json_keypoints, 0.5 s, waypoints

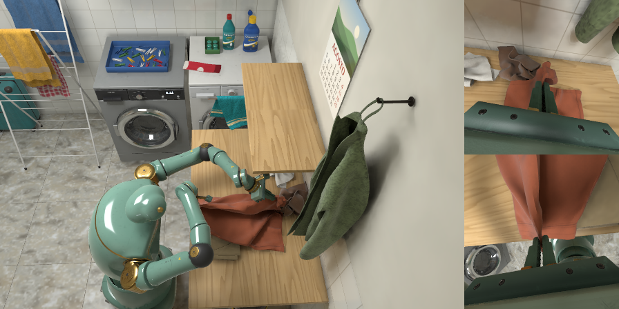R 368 97 986, 17 21 -96, 4 -98 -21, 6. L 723 103 1024, 74 -10 -67, -14 -99 0, 3. Base. Camera 435 -714 2450, 6 60 -80, 100 -6 3
{"right": {"points": [347.6, 72.0, 1101.2, 367.5, 110.1, 988.4, 368.4, 84.6, 982.9]}, "left": {"points": [634.7, 115.3, 1104.6, 721.4, 91.9, 1024.2, 724.6, 114.8, 1024.3]}, "base": [0.0, 0.0, 0.000]}

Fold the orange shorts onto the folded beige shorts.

{"right": {"points": [347.3, 75.6, 1101.1, 367.3, 113.6, 988.2, 368.2, 87.1, 982.7]}, "left": {"points": [634.6, 119.5, 1104.2, 721.4, 96.1, 1024.0, 724.5, 117.7, 1024.0]}, "base": [0.0, -1.2, 0.000]}
